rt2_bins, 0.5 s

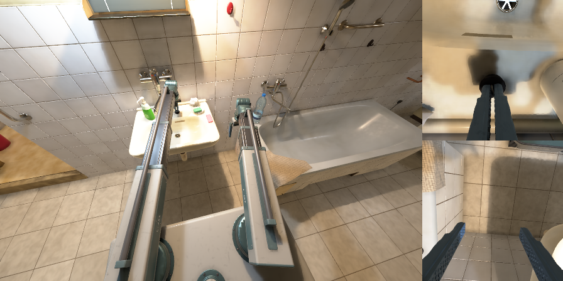R 603 -321 867, 0 0 -100, 0 100 0, 80. L 934 45 874, 24 3 -97, -13 99 0, 5. Camera 35 -18 1561, 62 -14 -77, -22 -97 0

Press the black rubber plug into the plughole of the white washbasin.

0 128 128 132 128 128 128 0 128 128 132 128 129 128 243
